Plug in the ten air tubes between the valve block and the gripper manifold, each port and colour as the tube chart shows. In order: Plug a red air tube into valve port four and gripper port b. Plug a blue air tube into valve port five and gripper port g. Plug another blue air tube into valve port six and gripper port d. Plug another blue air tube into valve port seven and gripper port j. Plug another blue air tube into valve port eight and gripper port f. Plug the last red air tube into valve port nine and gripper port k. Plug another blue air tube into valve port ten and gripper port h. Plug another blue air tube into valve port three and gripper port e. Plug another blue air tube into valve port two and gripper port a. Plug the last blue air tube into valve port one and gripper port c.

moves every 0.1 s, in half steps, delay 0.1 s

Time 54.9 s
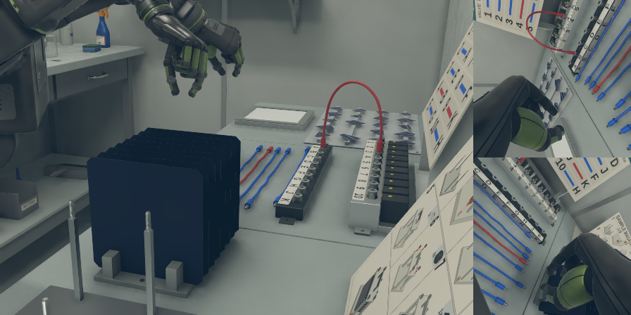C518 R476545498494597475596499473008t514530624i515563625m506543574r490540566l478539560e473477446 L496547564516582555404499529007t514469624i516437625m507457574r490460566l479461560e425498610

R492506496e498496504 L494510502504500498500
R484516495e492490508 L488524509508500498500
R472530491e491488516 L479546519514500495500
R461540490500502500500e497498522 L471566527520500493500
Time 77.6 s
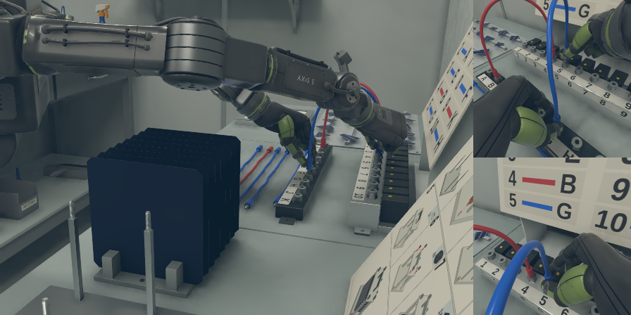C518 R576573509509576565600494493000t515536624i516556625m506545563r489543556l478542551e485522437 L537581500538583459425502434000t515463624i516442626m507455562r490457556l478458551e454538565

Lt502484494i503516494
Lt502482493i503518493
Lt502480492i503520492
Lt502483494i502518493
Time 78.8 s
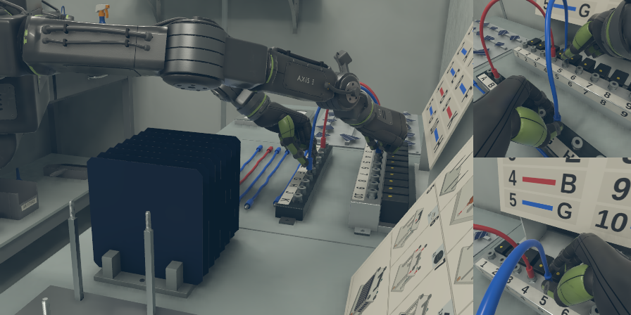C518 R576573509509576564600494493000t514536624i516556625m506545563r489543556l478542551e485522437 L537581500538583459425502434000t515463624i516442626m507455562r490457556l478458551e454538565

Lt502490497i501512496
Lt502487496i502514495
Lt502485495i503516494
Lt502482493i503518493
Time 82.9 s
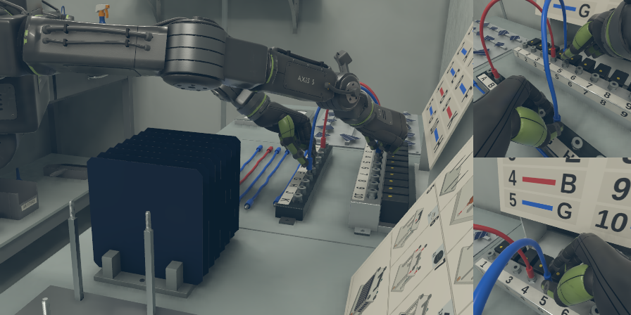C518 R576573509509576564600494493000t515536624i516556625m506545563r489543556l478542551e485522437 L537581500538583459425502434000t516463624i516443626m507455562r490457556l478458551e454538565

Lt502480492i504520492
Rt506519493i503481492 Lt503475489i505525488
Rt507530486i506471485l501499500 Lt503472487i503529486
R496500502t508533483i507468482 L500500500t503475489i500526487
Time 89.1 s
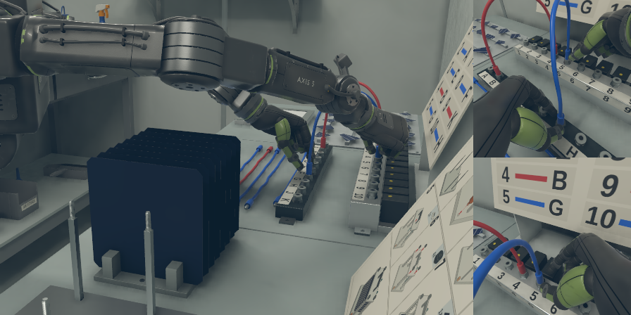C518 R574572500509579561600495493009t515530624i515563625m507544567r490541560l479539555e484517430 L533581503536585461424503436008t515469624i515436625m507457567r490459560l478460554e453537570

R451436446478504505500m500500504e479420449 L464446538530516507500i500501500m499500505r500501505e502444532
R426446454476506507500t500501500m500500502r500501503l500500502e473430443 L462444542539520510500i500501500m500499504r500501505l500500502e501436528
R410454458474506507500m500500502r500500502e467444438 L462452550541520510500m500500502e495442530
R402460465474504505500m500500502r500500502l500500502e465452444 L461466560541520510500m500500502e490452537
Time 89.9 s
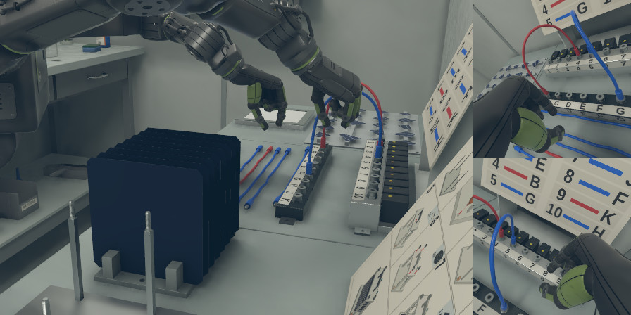C518 R538554482506595529599498486008t515531624i515564625m507544573r490540566l478539559e471494407 L517567529519598507407521469008t515470624i515437626m507456575r490460566l478460559e448516587

R388506512474506507500e495470514 L457482568541520510500l501501501e476462535
R387514518474504507500e501468530 L457484570541520510500e474464535
R387516520474504507500e506468542 L459488568541522510500e474468533
R387516520474504507500e511468554 L459492568541522510500e472472533
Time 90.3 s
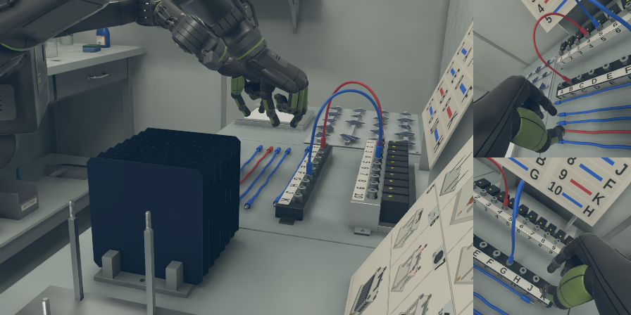C518 R518556483504599514598499482008t515531624i515563625m507544574r490540566l478539559e471487411 L509564543516594531403521487008t515470624i515437626m507456575r490460566l479461560e443508595

R387516520474506507500e511468566 L459508566543520510500e475482529
R387516520474506507500e512470578 L459526562541520510500e479492525
R387518520474504509500e510472590 L461538560541520510500
R389516520474504509500 L463542560541520510500
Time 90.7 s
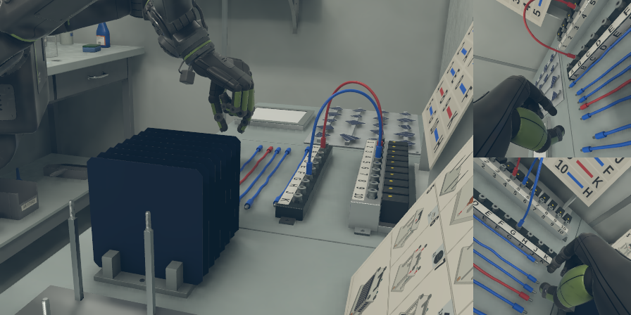C518 R494560486500600496597499478008t515531624i515563625m507544574r490540566l478539559e473480427 L500567558517581556401514509008t515470624i515437626m507456575r490460566l479461560e437505601

R391516519474506507500 L463546558541520510500
R395516519476506507500 L465544554539518510500
R419512514482504505500 L472532541528514507500
R444508509488502505500 L481520527518510503500
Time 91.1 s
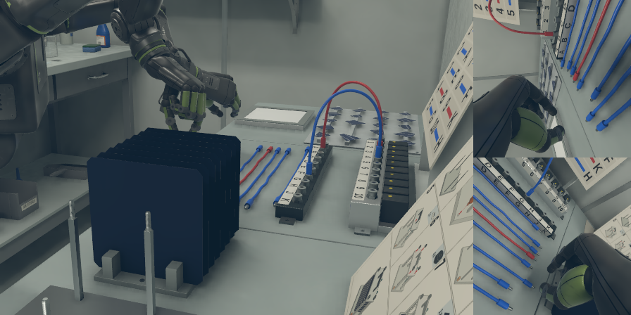C518 R472564489495598479597499474008t515531624i515563625m507544574r490540566l478539559e473477448 L493576571521563574403502525008t515470624i515437626m507456575r490460566l479461560e434508605

R470504503 L491508512508504502500
hold
hold
R498500498
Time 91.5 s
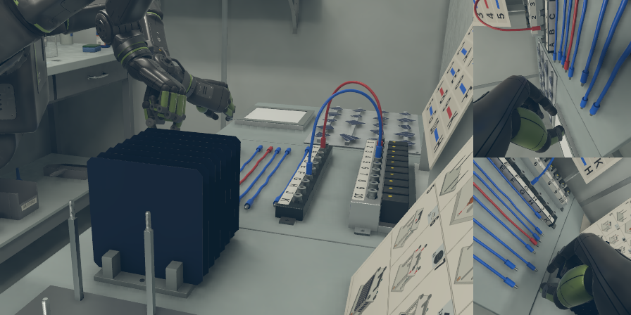C518 R467564490494597475596499473008t515531624i515563625m507544574r490540566l478539559e473477451 L491578574522560577404499528008t515470624i515437626m507456575r490460566l479461560e434508606

hold
L498498498
R500500498 L498498496
Le506494492
R500500496
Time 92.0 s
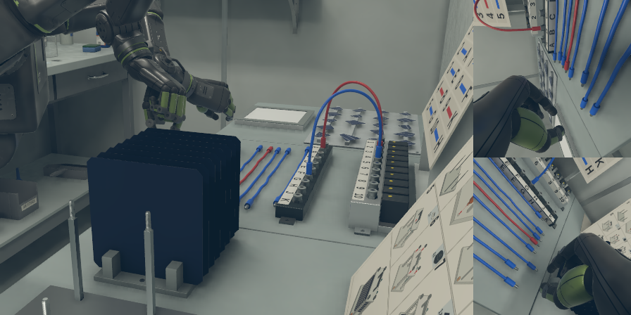C518 R467565490494597475596500473008t515531624i515563625m507544574r490540566l478539559e473478451 L491578574522560577404499528008t515470624i515437626m507456575r490460566l479461560e434508605

hold
hold
R498498500
L498512498502500500500
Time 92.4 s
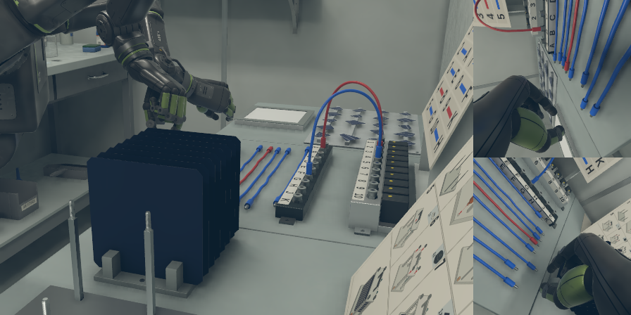C518 R467565490494597475596500473008t515531624i515563625m507544574r490540566l478539559e473478451 L491578574522560577404499528008t515470624i515437626m507456575r490460566l479461560e434507605

L498534498
L496554500502502500500e504560504
L496566500
L494560500
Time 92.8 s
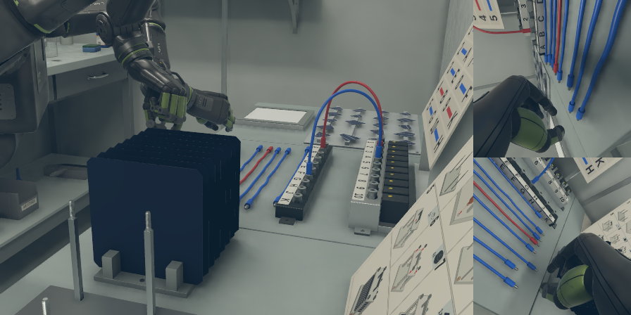C518 R467565490493597475596500473008t515531624i515563625m507544574r490540566l478539559e473478451 L491589574523559578404499529008t515470624i515437626m507456575r490460566l479461560e436517605

L494538500e502538496
L494522500e494532504
L496512500e492526506
L496506500e494516504
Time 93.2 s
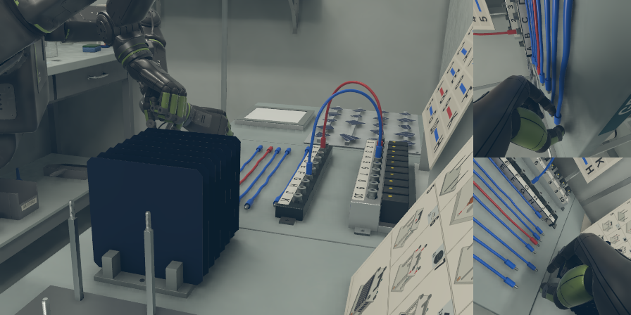C518 R467565490494597475596500473008t515531624i515563625m507544574r490540566l478539559e473478451 L490595574523559578404499529008t515470624i515437625m507456575r490460566l479461560e435524605

hold
L498502500500500500500
hold
hold
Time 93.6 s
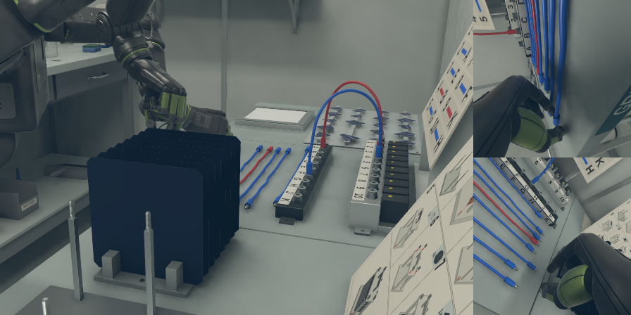C518 R467565490494597475596500473008t515531624i515563625m507544574r490540566l478539559e473478451 L490595574524558578404500529008t515470624i515437625m507456575r490460566l479461560e435525605

Lt500496500i500505500
hold
Li501506500
Lt500497500i501508499
Lt500497500i501508499
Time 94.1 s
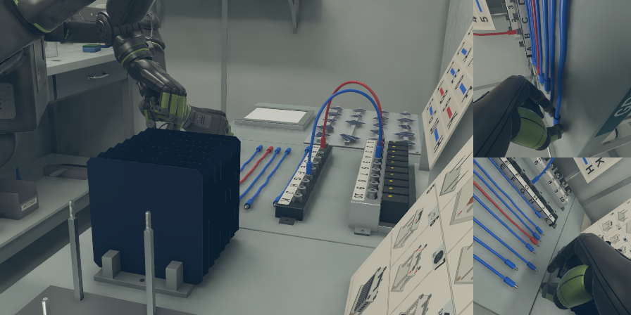C518 R467565490494597475596500473008t515531624i515563625m507544574r490540566l478539559e473478451 L490595574524558578404500529003t515466624i515439626m507456575r490460566l479461560e435525605

Lt500497500i501509499
Lt500501500i501507499
Lt501492497i502513495m500500498r500500499l500500499
Lt502483494i504520491m500500497r500500497l500500497
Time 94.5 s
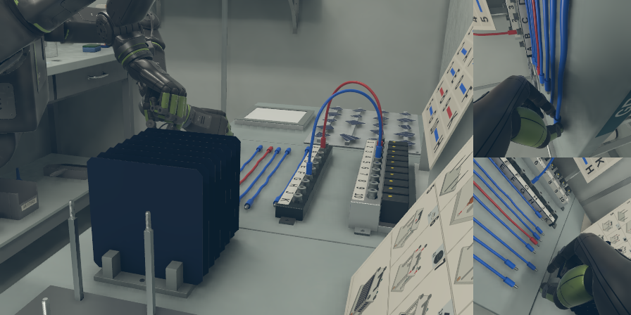C518 R467565490494597475596500473008t515531624i515563625m507544574r490540566l478539559e473478451 L491595574524558578404500529001t515466624i516442627m507456575r490460566l479461560e435525605

Lt503477491i505524488m500500497l501500497
Lm500500497r500500497
Lt502480492m500500497r500500497l501499497
Lm500500497
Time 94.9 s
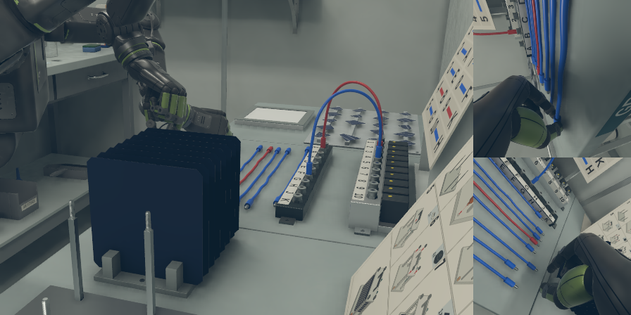C518 R467565490494597475596500473008t515531624i515563625m507544574r490540566l478539559e473478451 L490595574524558578404500529000t515463624i516443626m507456571r490460562l479461557e435525605

Lm500500497r500500497l500500498
Lt503480492m500500497r500499497l500500498
R500500500 L496500498
R500504502498500500500 L496494498m500500497r500499498l500499498
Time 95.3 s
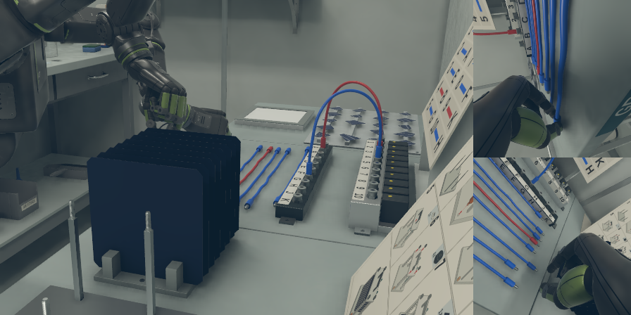C518 R467565490494597475596500473008t515531624i515563625m507544574r490540566l478539559e473478451 L490595574524558578404500529000t515463624i516443626m507456567r490460558l479460553e435525605

R502512504498498500500 L496476496496500502500
R506518508 L500448494492498502500t503483494i504520492m500500497r499499498
R508522510498498500500 L503422488488498503500t501489497i502513496m500499498l500499499e487450513
R508522510 L507404482482498505500t501491497i502511496m500499498r500499499e481440517
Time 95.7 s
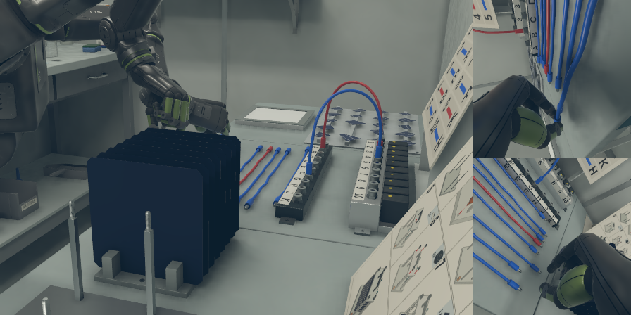C518 R468569492494596474597499474008t515531624i515563625m507544574r490540566l478539559e475481454 L491586573522563575404500528000t515464624i516443626m507455563r490459556l478459552e433519608

R508524510498498500500 L509394480476498507500t501490497i502513496r500498499l500499499e475438517
R508524510498498500500 L507390480476496507500t502490497i502511496e475440513
R509524512 L507390480476496507500t502489497i502512496e476446509
R508524510498498500500 L507396480476496507500t502490497i502511496e478450505
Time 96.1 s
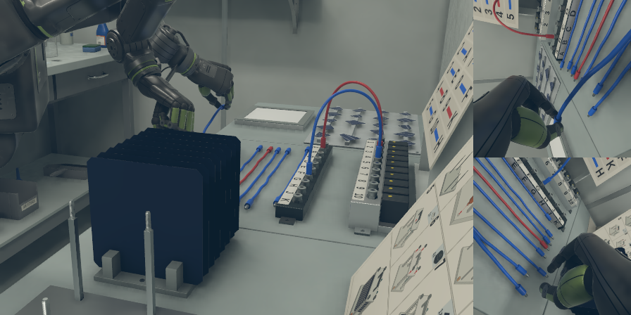C518 R471575494494596472597499476008t515531624i515563625m507544574r490540566l478539559e476485458 L492563568517576563404499526001t515465624i516444626m507455562r490457556l478458551e427506611

R508518508e512528507 L507410482480496505500t501489496i502512496
R504512506500498500500e514530497 L503436486486498503500i501511496
R502506502e510520496 L504462492492500502500
Lt501490497
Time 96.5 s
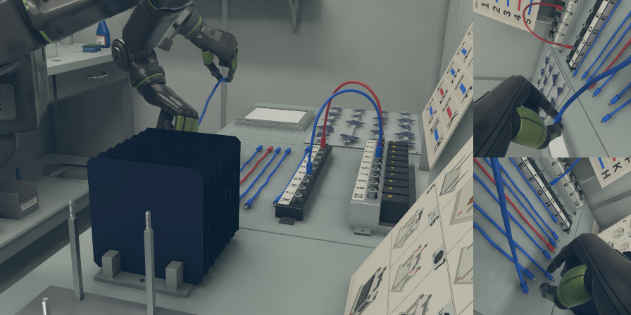C518 R472578496494596471597499477008t515531624i515563625m507544574r490540566l478539559e478490459 L494549565513583554403499525000t515464624i516443626m507455562r490457556l478458551e424499611

hold
L498500498
hold
hold
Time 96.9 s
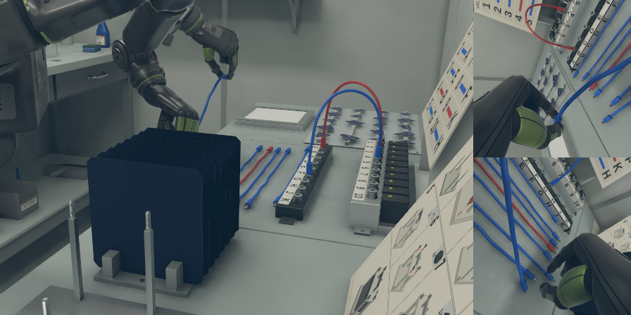C518 R472578496494596471597499477008t515531624i515563625m507544574r490540566l478539559e478490459 L494549565513583554403499525001t515465624i516444626m507455562r490457556l478458551e424499611

hold
R500498496
hold
hold
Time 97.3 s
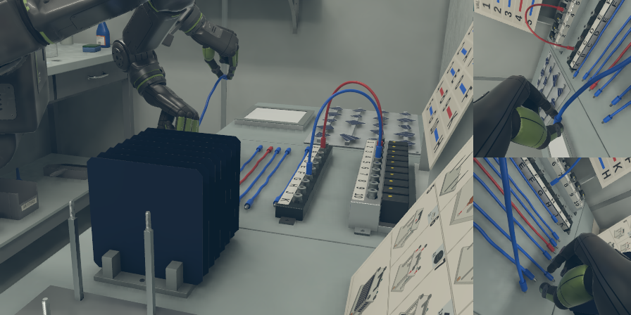C518 R472578496494596471597499477008t515531624i515563625m507544574r490540566l478539559e478490458 L494549565513583554403499525001t515465624i516444626m507455562r490457556l478458551e424499611

hold
R494518500500510500500
R490540502500518500500
R486552505502522500500 L498498498
R486554505502522498500
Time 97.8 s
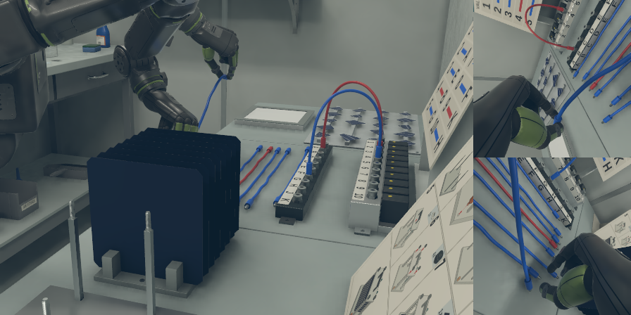C518 R471585496491596473594500466008t515531624i515563625m507544574r490540566l478539559e480496463 L494549565513583554403499525001t515465624i516444626m507455562r490457556l478458551e425499611

R492540500
R496522498500504500500
hold
hold
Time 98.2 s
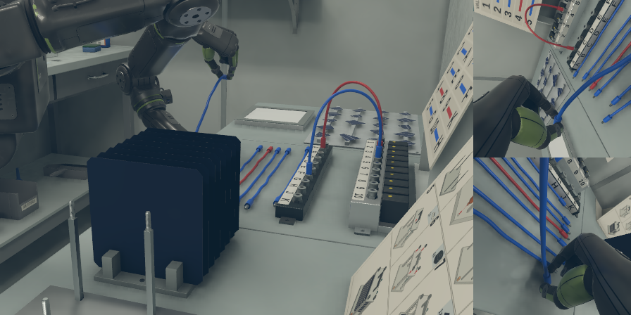C518 R470591497489596473592499461008t515531624i515563625m507544574r490540566l478539559e480501466 L494549565513583554403499525001t515465624i516444626m507455562r490457556l478458551e425499611

hold
hold
hold
hold
hold
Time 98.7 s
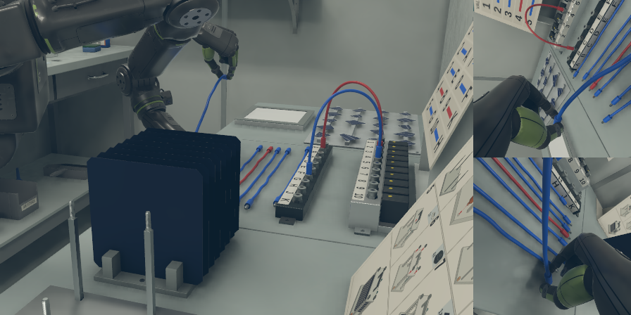C518 R470591497489596473592499461008t515531624i515563625m507544574r490540566l478539559e480501466 L494549565513583554403499525001t515465624i516444626m507455562r490457556l478458551e424499611

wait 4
Lt502489497i502510497
hold
hold
hold
Rt500501500i500498500
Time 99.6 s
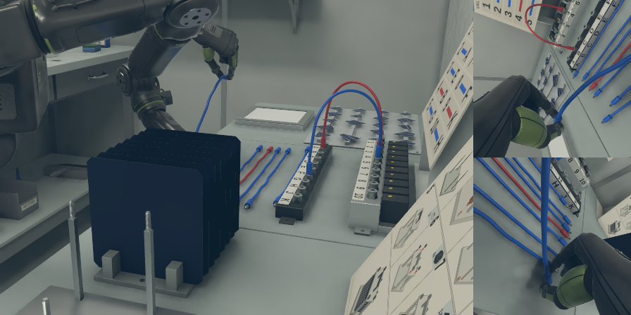C518 R470591497489596473592499461008t515531624i515563625m507544574r490540566l478539559e480501466 L494549565513583554403499525000t516464624i516443626m507455562r490457556l478458551e424499611

R500500498t500504500i500495500
hold
R500498498t500504500i501495500
Rt500504500i501495500
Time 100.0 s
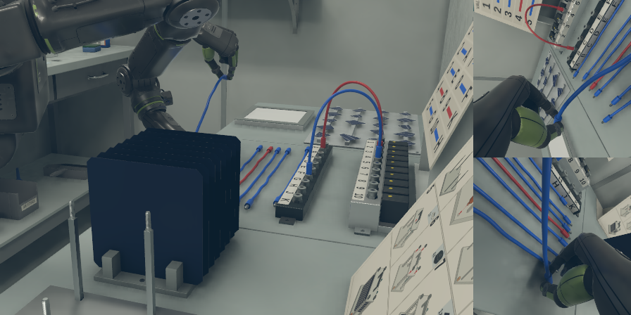C518 R470591497489596473592499461002t515534624i516559626m507544574r490540566l478539559e480501466 L494549565513583554403499525000t516464624i516443626m507455562r490457556l478458551e424499611

Rt499500500i500498500
Rt500506498i501493497m500500499r500500499
Rt501513495i502487494m500500497r500500497l501500497
Rt502517493i503484493
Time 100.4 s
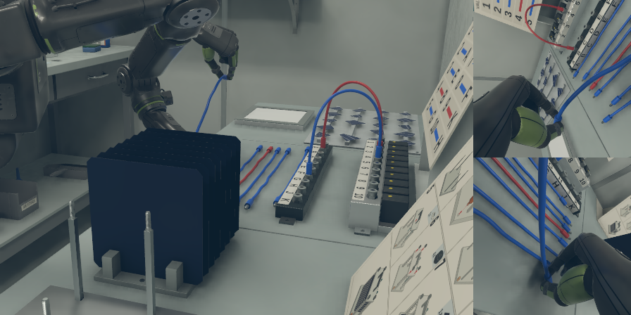C518 R470591497489596473592499461001t515535624i516557625m507544574r490540565l478539559e480501466 L494549565513583554403499525000t516464624i516443626m507455562r490457556l478458551e424499611

Rt502516494i503485494m500500497r500500497
Rm500500497r500500497l501501498
Rm500500497l501501498
Rm500500497r500500497l500501498
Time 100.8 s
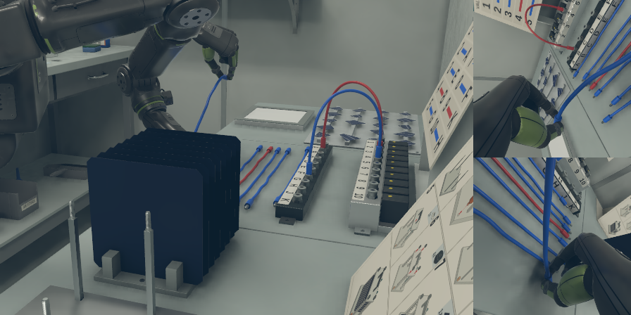C518 R470591497489596473592499461000t515536624i517556625m507544570r490540561l479540555e480501466 L494549565513583554403499525000t516464624i516443626m507455562r490457556l478458551e424499611

hold
Rm500500497r500501497l500500498
hold
R498494498504500498500m500500497r500501498l500501498 L502498494496498500500
R498490498508500498500 L505500490490498500500
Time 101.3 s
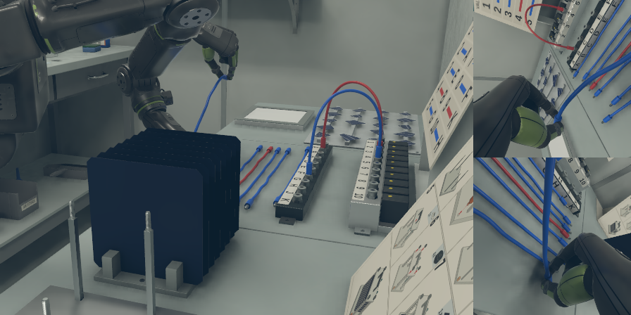C518 R470591497490596473592499461000t515536624i517556625m507544566r490541558l479540552e480501465 L494549565513583554403499525000t516464624i516443626m507455562r490457556l478458551e425499611

R500480496514498495500m500501498r500501499 L511502483482498503500
R500470494520498493500e510496453 L517504475474496503500
R510466492524498491500e511498439 L522506469468496504500
R521468489524498491500t503516494m500500499r499501499l500501499 L524508467466496504500
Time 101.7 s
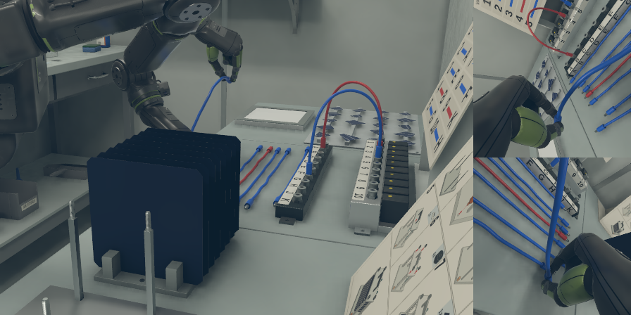C518 R471586497495599487593500462000t515536624i517556625m507545563r490542557l478541551e482499457 L497551560509592537402501522000t516464624i516443626m507455562r490457556l478458551e426502611

R535468488526496491500 L526508469466494504500
R545470488526496491500 L525510471466494504500
R551470485526498491500 L524510469464494504500
R551472485526498491500 L524508469464496504500
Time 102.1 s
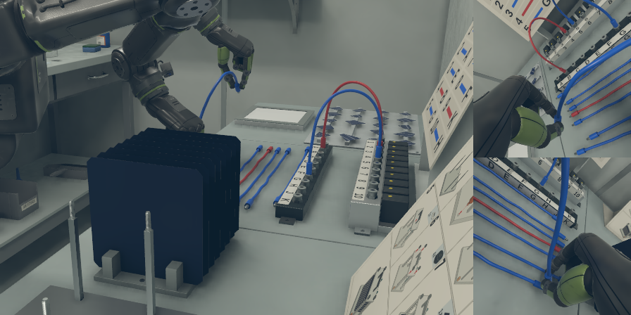C518 R479580495501600504593500464000t516536624i517557625m507545563r490543556l478542551e482495440 L503553553506599516402503517000t516464624i516443626m507455562r490457556l478458551e428507610

R551472487526496491500 L522510469464496504500
R549472488526496491500 L523510471464494504500
R551470487526498491500e480500423 L525510471466494504500
R551470487526498491500e478502427 L524512469466494504500
